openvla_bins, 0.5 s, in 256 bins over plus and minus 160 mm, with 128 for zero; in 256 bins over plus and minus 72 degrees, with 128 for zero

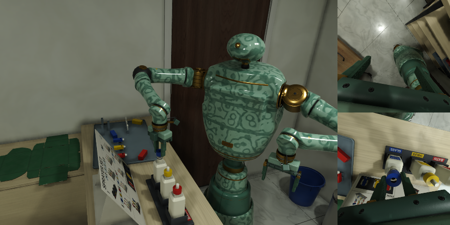R -41 178 1144, -1 90 43, 69 31 -65, 34. L 458 292 1050, -1 90 43, -82 -26 52, 110. Base. Camera 1694, 1 -91 -42

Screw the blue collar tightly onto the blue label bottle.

128 133 131 128 128 128 1 128 128 128 128 128 128 255 128 128 128
